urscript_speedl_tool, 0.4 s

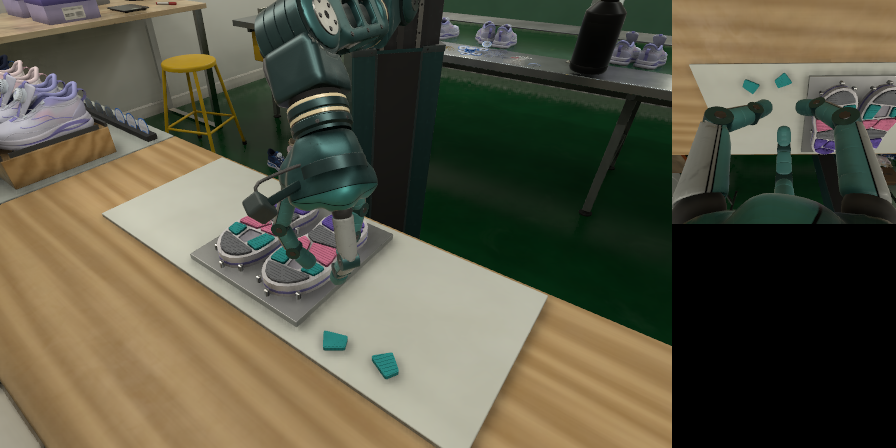R -12 317 366, 0 100 0, -36 0 93, 33, tips 0 -25 152, 22 12 152, -22 13 153. Base. Camera 1300, -1 59 81, 100 1 0

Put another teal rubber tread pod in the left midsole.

speedl(in_tool([-0.001, 0.000, 0.009, 0.00, 0.00, 0.00]), a=5)
rq_move(197)
set_thumb([0.000, 0.000, 0.000])
set_index([0.000, 0.000, 0.000])
set_middle([0.000, 0.000, 0.000])
set_base([0.000, 0.000, 0.000])
